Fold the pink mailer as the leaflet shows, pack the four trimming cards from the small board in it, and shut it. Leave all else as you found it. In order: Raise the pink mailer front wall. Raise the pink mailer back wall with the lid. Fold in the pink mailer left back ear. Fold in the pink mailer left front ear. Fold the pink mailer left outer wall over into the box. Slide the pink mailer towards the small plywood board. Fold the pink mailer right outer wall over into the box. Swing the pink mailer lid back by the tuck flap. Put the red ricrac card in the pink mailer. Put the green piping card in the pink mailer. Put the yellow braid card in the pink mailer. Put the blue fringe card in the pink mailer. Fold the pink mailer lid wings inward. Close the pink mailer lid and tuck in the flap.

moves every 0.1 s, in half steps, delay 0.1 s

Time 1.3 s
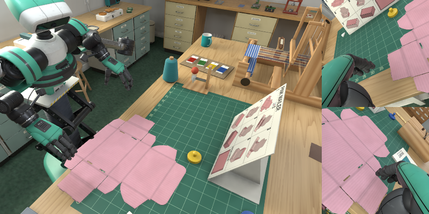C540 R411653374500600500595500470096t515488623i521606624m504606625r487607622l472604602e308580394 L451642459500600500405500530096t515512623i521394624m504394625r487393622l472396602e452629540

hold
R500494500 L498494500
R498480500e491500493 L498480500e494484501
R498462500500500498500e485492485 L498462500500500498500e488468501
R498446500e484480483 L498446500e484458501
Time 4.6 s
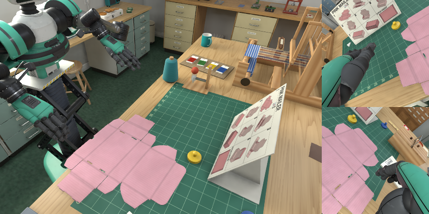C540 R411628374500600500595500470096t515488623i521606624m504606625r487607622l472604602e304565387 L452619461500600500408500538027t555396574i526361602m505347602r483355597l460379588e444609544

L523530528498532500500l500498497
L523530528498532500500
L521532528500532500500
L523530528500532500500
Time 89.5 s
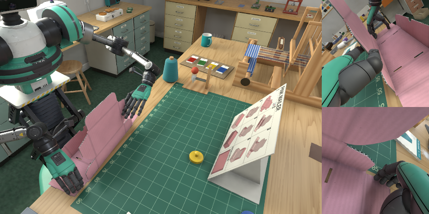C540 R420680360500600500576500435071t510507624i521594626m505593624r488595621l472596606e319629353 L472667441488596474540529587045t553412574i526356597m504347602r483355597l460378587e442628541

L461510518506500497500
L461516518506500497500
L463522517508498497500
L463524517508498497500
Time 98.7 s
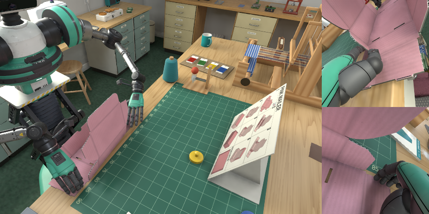C540 R420680360500600499576500435071t509507624i521593626m504593624r488595621l472596606e319629353 L466691455499596474506526596046t552412574i525356596m505346602r482355598l460378586e430625558

L461502496
L463500489t500500501
L464500485t499500500e504490504
L468500481
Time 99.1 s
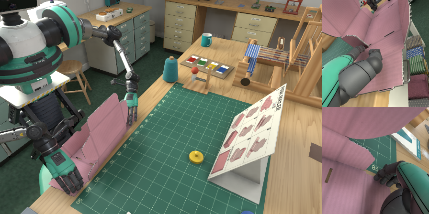C540 R420680360500600499576500435071t509507624i521593626m504593624r488595621l472596606e319629353 L459691455499596474506526596046t553412575i525356597m505346602r482355598l460378586e429622560

L472500475
L477500470
L481500468t501500500
L485498471
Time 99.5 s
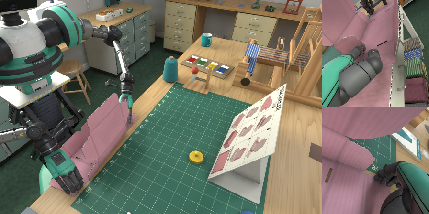C540 R420680360500600499576500435071t509507624i521593626m504593624r488595621l472596606e319629353 L453691450499597474506526596045t552412574i527357597m504347603r482355598l460378586e430622559

L490500477
hold
L501500494t499500500
Lm500500499
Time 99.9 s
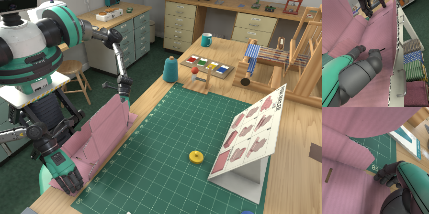C540 R420680360500600499576500435071t509507624i521593626m504593624r488595621l472596606e319629353 L450691446499596474506526596045t553412574i527357597m504347603r482355598l460378586e430625557

hold
Lt501500500
L502502504
L505502512t500501500
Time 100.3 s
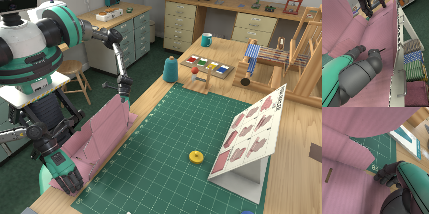C540 R420680360500600499576500435071t509507624i521593626m504593624r488595621l472596606e319629353 L450691446499596474506526596045t552412574i527357597m504347602r482355598l460378586e430625557

L508500523
L511498535
L510496543
L508492543
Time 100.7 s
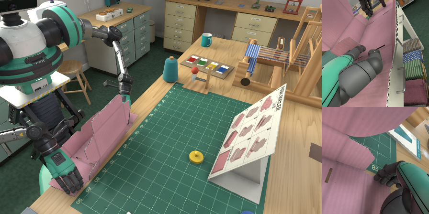C540 R420680360500600500576500435071t509507624i521593626m504593624r488595621l472596606e319629353 L452691451499596474506526596046t552413574i527357597m505347602r482355598l460378586e430622560

L503484538498500502500
L497472528496502502500t501499501
L490464521494506501500
L483460516492506501500t500499500
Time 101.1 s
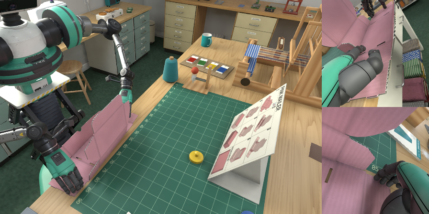C540 R420680360500600499576500435071t509507624i521593626m504593624r488595621l472596606e319629353 L452687459498596472506528596046t553413575i527357597m504347602r482355598l460378586e429612565

L475466510492506501500t499500499
L467474507494506503500
L460482504496506502500
L458486502496506500500
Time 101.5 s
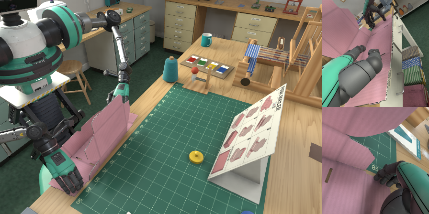C540 R420680360500600499576500435071t509507624i521593626m504593624r488595621l472596606e319629353 L447680461497594467510533594045t552412574i527356597m504347602r482355598l460378586e430601567

L456490502496504500500t501500500
L456492502496504502500
L454494500496504502500
L453494496496504500500
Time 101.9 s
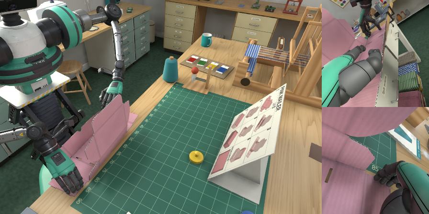C540 R420680360500600499576500435071t509507624i521593626m504593624r488595621l472596606e319629353 L438678462495593465513536593046t553412574i527356597m504347602r482355598l460378586e431593567

L453496494496504500500
L455498492498504500500t499500500
L455502490498504502500
L455502486498504502500t500500501
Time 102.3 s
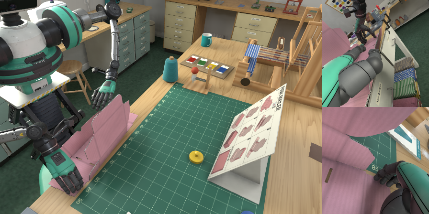C540 R420680360500600499576500435071t509507624i521593626m504593624r488595621l472596606e319629353 L428677461494593462515538591045t553412574i527356597m504347602r482355598l460378586e431592567

L454504484496504500500t501500500
L456506482496504500500t500501500
L458508482498504500500t500500499
Re500500502 L458508480498504502500e494538501
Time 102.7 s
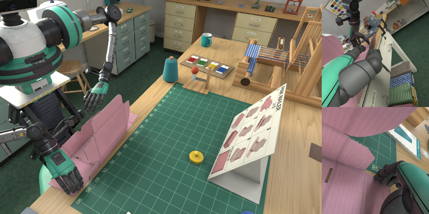C540 R420680360500600499576500435071t509507624i521593626m504593624r488595621l472596606e319629353 L419678459493592461517540590046t553412575i527356597m504347602r482355598l460378586e430596568

L462508479498504502500
Re497490506 L470500477
Rt503497501 L470514481502502502500t500500501
Re497494508 L472502475500504500500e495532492
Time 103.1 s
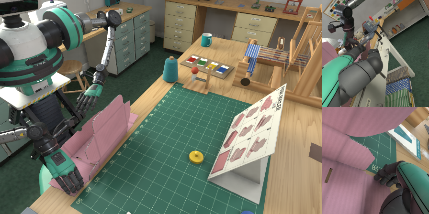C540 R420681360500600500576500435075t512503624i521594625m504593624r488595621l472596606e319630352 L411680456491591459519542589045t553412574i527356597m504347602r482355598l460378586e429603568

L466514475502504500500t499500500
L465520471
L476510462500500498500
L483526465t501500500
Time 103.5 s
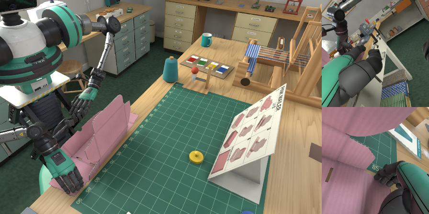C540 R420680361500600500576500435077t513502625i521594625m504594624r488595621l472596606e319629352 L404681451490591459521542588045t552412574i527356597m504347602r482355598l460378586e427612566

L491536473t501500500
L494542478e494542480
L498544478
L508530475
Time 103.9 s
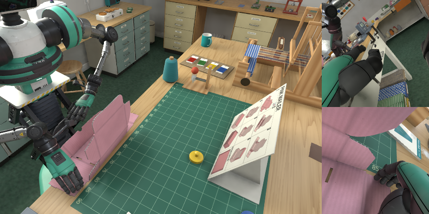C540 R420680361500600500576500435077t513502625i521594625m504594624r488595621l472596606e319629352 L401688446490591459521542588045t553412574i527356597m504347602r482355598l460378586e423624563

L522510472
L534490473
L534476479
L537474483
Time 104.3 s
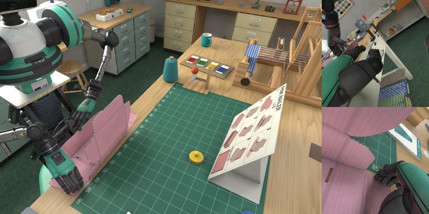C540 R420680361500600500576500435077t513502625i521594626m504594624r488595621l472596606e319629352 L405691441490591459521542588045t553412574i527356597m504347602r482355598l460378586e424629559

L539476482
L544486480
L546496480
L546506480
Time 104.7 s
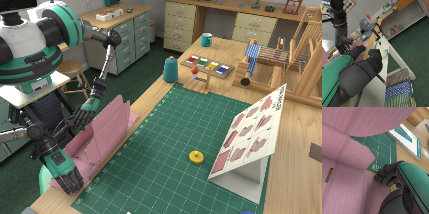C540 R420680361500600500576500435077t513502625i521594625m504594624r488595621l472596606e319629352 L412687437490591459521542588045t553412574i527356597m504347602r482355598l461378587e429627557

L544514480
L537520483
L527522487
L517518492
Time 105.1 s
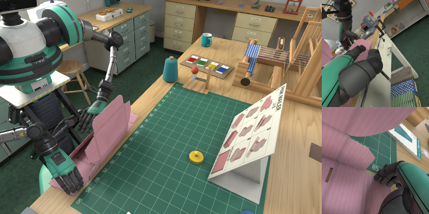C540 R420680361500600500576500435077t513502625i521594625m504594624r488595621l472596606e319629352 L420689434490590458522543588045t553412574i527356597m504347602r482355598l462377586e432628553

hold
hold
hold
L498498500
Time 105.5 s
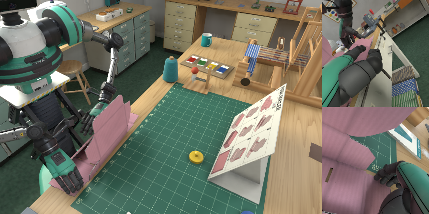C540 R420680361500600500576500435077t513502625i521594625m504594624r488595621l472596606e319629352 L422690433491590458522543588045t553412574i527356597m504347602r482355598l462376585e432629552

L490492503
L480484506
L473482511
L469484513
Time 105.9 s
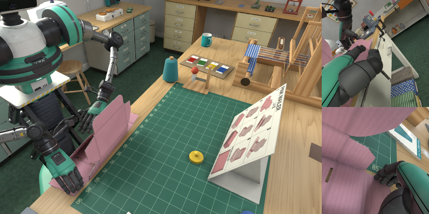C540 R420680361500600500576500435077t513502625i521594625m504594624r488595621l472596606e319629352 L419688434491590458521543588045t553412574i527356597m504347602r482355598l462377586e432628553

L467490513
L465498511
L465506513
L474514519
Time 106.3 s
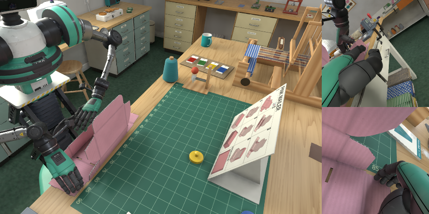C540 R420680361500600500576500435077t513502625i521594625m504594624r488595621l472596606e319629352 L412687437490591459521542588045t553412574i527356597m504347602r482355598l461378587e430627557

L484516526
L495516531
L503512534
L511510533
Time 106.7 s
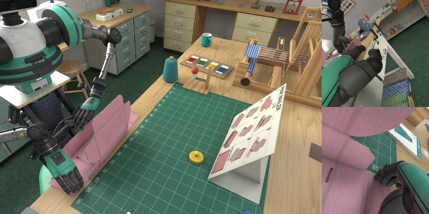C540 R420680361500600500576500435077t513502625i521594625m504594624r488595621l472596606e319629352 L409689443490590458521543588045t553412574i527356597m504347602r482355598l460378587e428624560

L513510533
L515510533e492478519
L515508535
L515508535
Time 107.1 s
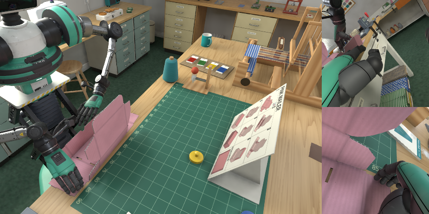C540 R420680361500600500576500435077t513502625i521594626m504593624r488595621l472596606e319629352 L411691450490591459521542588045t553412574i527356597m504347602r482355598l460378587e430617562

L519506534
L521506534
L521506534502498500500
L523506534
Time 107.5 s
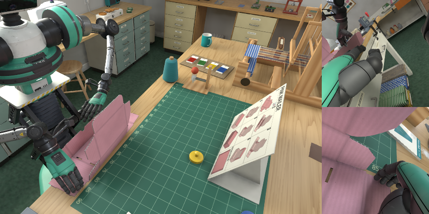C540 R420680361500600500576500435077t513502625i521594625m504594624r488595621l472596606e319629352 L415692457490590459521543588045t553412574i527356597m504347602r482355598l460378587e425614567

L523506534
L525504534502498500500
L525504532e491478511
L527502528504498500500e489482511
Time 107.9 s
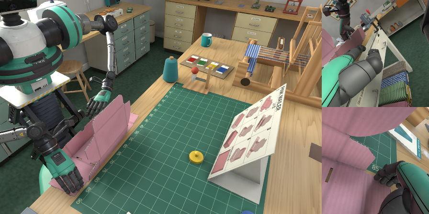C540 R420680361500600500576500435077t513502625i521594625m504594624r488595621l472596606e319629352 L420693465491591459520542589045t553412574i527356597m504347602r482355598l460378587e423610570

L529502527506496499500
L532502519506494499500e499484506
L537500507508492499500e504490500
L540498494510492499500
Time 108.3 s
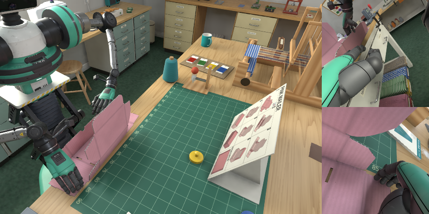C540 R420680361500600500576500435077t513502625i521594625m504594624r488595621l472596606e319629352 L425694470492592462517539591045t553412574i527356597m504347602r482355598l460378587e421606572

L541494486510492497500
L539494482510492497500
L538492478510490499500
L538490476510488499500
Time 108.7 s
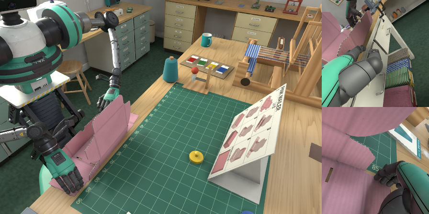C540 R420680361500600500576500435077t513502625i521594625m504594624r488595621l472596606e319629352 L433693468496595468513532594045t553412574i527356597m504347602r484355598l460378587e425604570

L536492473508490499500
L531494469506492499500
L529496465506494501500
L523496462
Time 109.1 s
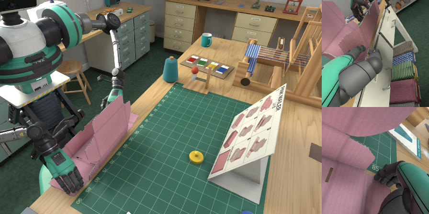C540 R420680361500600500576500435077t513502625i521594625m504594624r488595621l472596606e319629352 L440691463498596473507527596045t553412574i527356597m505348603r482355598l460378587e428607567

L516498458
L508500457
L502500456
L496498460
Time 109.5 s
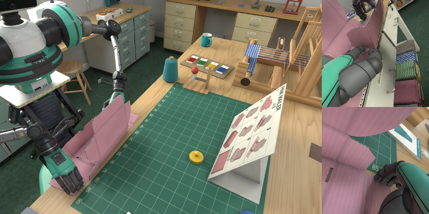C540 R420680361500600500576500435077t513502625i521594625m504594624r488595621l472596606e319629352 L442691455498596474506526596045t553412574i526357598m504347602r482355598l460378587e428615564

L493500470
L496500482
L497500490
hold
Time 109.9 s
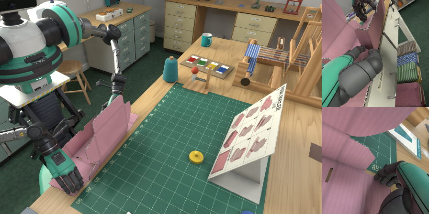C540 R420680361500600500576500435077t513502625i521594625m504594624r488595621l472596606e319629352 L441691450498596474506526596045t553412574i526357597m504347602r482355598l460378587e428621561

hold
L502502500
L502500504
L503500510
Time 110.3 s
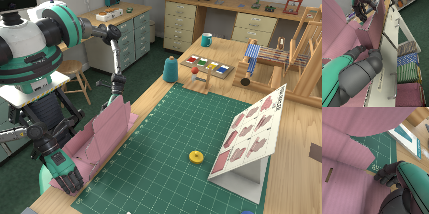C540 R420680361500600500576500435077t513502625i521594625m504593624r488595621l472596606e319629352 L441691450498596474506526596045t553412574i526356597m504347602r482355598l460378587e428621561

L502500518
L502500522
L504500526
L504500526
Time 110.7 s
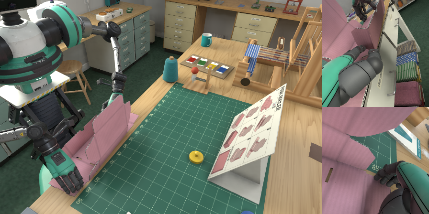C540 R420680361500600500576500435077t513502625i521594625m504593624r488595621l472596606e319629352 L441691454498596474506527596045t553412574i526356597m504347602r482355598l460378587e428617563

L504500526
R494524503 L506500526
R494518503 L506500526
R494508503 L506500526
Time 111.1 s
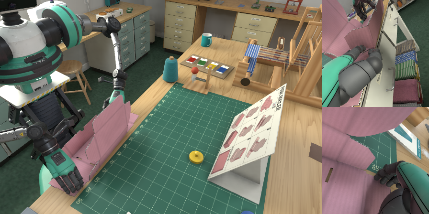C540 R420680361500600500576500435077t513502625i521594625m504594624r488595621l472596606e319629352 L442691459498596474506526596045t553412574i527356597m504347602r482355598l460378587e428611566

R496498502 L504502526498502500500
R496488504t501500500i500499500 L507502528498504500500
R501484512502498502500t500498500i501500500m500499501 L505502530496506500500
R504484526500494502500t500498499 L505500532494506501500
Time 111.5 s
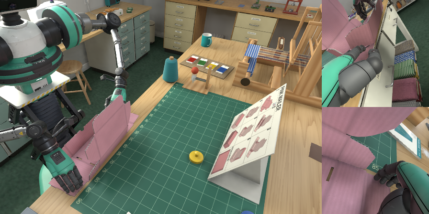C540 R419679361499600501576501435077t515501625i521594625m504594625r488595621l472596606e319628352 L444691465498596473508527596045t553412574i527356597m504347602r482355598l460378587e428606567

R498504498500500500500i500501500 L499500494502498500500
hold
R497508484 L498496480
hold
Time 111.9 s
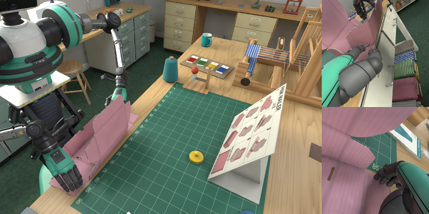C540 R419679362499600501576502435080t515499624i521594626m504594626r488595621l472596606e319628352 L444691465498596473507527596045t553412574i527356597m504347602r482355598l460378587e428605567

hold
R503496512500498500500t500505501i500497500m500497500r500495500l500495502 L501500508498502500500
R504494526500496500500t500506501i500496500m500496500r500494500 L501500514496504500500
R510492545500492500500t500505500i500496500m500496500r500494500 L500500524494506501500
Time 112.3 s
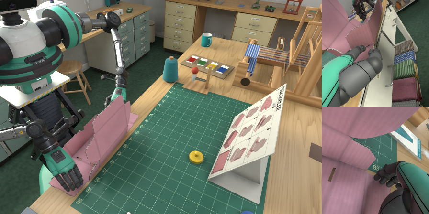C540 R420679363499600501576502436076t515501625i521593625m504593626r488593621l472593608e319628352 L443691465497596472508528596045t553412574i527356597m504347602r482355598l460378587e428605568

R515492559500488502500t500499500i501500500m500500499l500498501 L503500528492506501500
R520494564500486502500t500511500i500494500m500497499 L505500532492508501500
R522498564500488500500t500501500i500498500m500498500 L507498530490508501500
R522500560500488500500t500510500i499494500m500497500 L508498525490508501500
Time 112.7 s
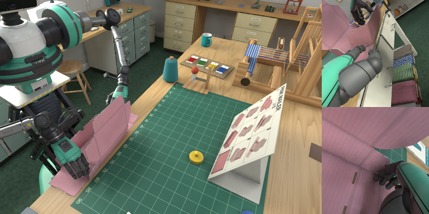C540 R423677374498600501581502442065t515508625i521588626m504590625r488589621l472591609e324632354 L444690471496594468513533594045t553412574i527356597m504347602r482355598l460378587e428601568

R521500558500488500500t500496499i500501500m500499500 L508500523492506501500e502488500
R521500558502488500500e519510508 L508500525492506501500e485508509
R524500562502490500500 L509498529492508503500e471520517
R524502564500490500500 L507502533492508503500
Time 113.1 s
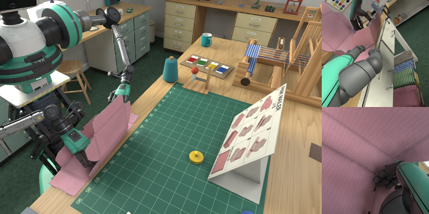C540 R427677386498600501586502449066t515507624i521588626m504588625r488589621l472590609e331636357 L446690475493592462517539591045t553412574i527356597m504347602r482355598l460378587e428598569

R524504564500490500500 L509500529492508501500
R521506550500490500500 L508500525492508501500e479520510
R517512537 L508500525492508503500
R510514521500496500500 L508502525490506503500
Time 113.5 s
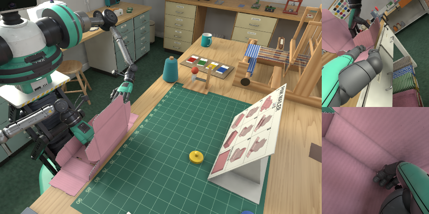C540 R432679397497600501589503454067t515506624i521588626m504588625r488589621l472590609e339640362 L447690481490590457521544587045t553412574i527356597m504347602r482355598l460378587e423603571

R505514510 L508500525490508503500e484522503
R500516502 L506502526492508503500
R498520500 L508500523492508503500e486526499
R498524498 L508500519492506503500
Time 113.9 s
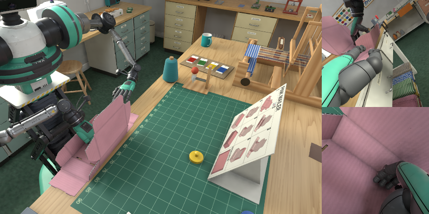C540 R433680399499600500589501455067t515506624i521588625m504588625r488589621l472590609e341642363 L449690486486586452525550583045t553412574i527356597m504347602r482355598l460378587e420607572

R498528498m500501501 L507500513494504503500e488524499
L507502507
Ri501502500m500502501 L506502501
Rm500503501
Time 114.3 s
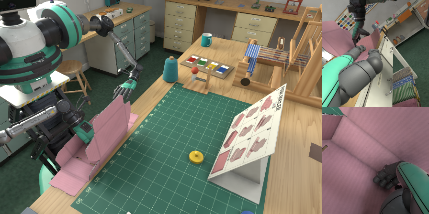C540 R434680399501600500589499455066t515505624i520587625m504587625r488589621l472590609e340642363 L450690489484584449526554580045t553412574i527356597m504347602r482355598l460378587e417612572

R496528500t500501501
Ri501503501m500504502 L502500498500502500500
hold
Ri502503501
Ri502504500
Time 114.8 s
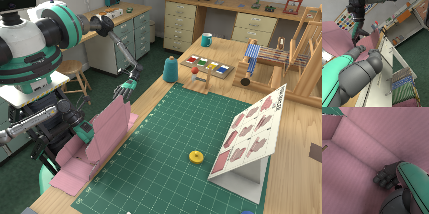C540 R434680399501600500589500455066t515506625i520587626m504587625r488589621l472590609e340642363 L450690489483584449527554580045t553412574i527356597m504347602r482355598l460378587e417612572

Rt501500500m500504501
Rm500505501 L506500497
hold
L506500499
Ri502504499
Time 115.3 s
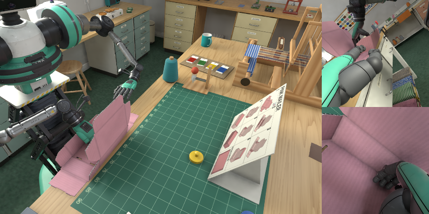C540 R434680399500600500589500455066t515506624i521587626m504587625r488589621l472590609e340642363 L450690489483584449527554580045t553412574i527356597m504347602r482355598l460378587e417612572

Rt501499500
Rm501505502
Ri500501500m501506502 Ll500498498
Lt513510511i499503503m500501502
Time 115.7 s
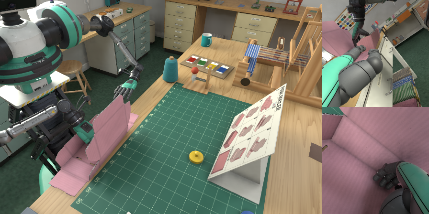C540 R434680399500600500589500455068t515505624i523591625m504587624r488589621l472590609e340642364 L450690489483584449527554580045t553412574i527356597m504347602r482355598l460378587e417612572

Ri499499501m501507503 Lt522539531i497507507m500507505r501502502l501498497
Lt506576543i496508507m500514506r503507505l504499500
Ri498498501m501508503 Lt464602529i496508506m500519504r504509505l507499499
Ri498498500 Lt442587504i497507504m500511500r504508503l507499499
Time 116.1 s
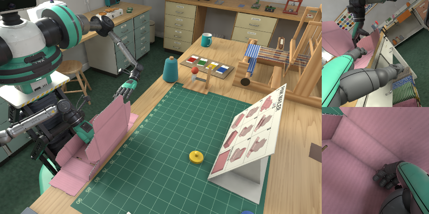C540 R434680399500600500589500455068t515505624i522591626m504587625r488589621l472590609e340642364 L450690489483584449527554580089t571465613i523364604m504358608r484360602l463376584e417612572

Rt502500501i498497500 Lt453550490l505499499
Lt478521487m500503499r501503501
Ri500497500m501509503 Lt493507492r500503501
Rt501499500i500499500m501507502 Lt496503496i500501500
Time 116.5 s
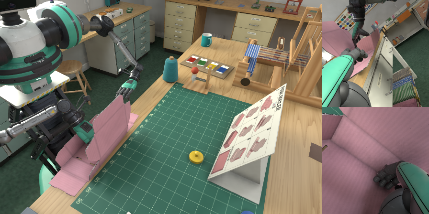C540 R434680399500600500589500455067t515506625i520589626m504587625r488589621l472590609e340642364 L450690489483584449527554580096t517534609i521370607m504368608r487367604l469375583e417612572

Rt501506500i500497500m500501501 L504504498t499501498m500501500
Rt501514499i500494500m500498500 L502510498
Rt501519499i500491500m500496500 L502518498t501500500e488526497
Rt501516499i500492500m500497500 L502526498e479542494
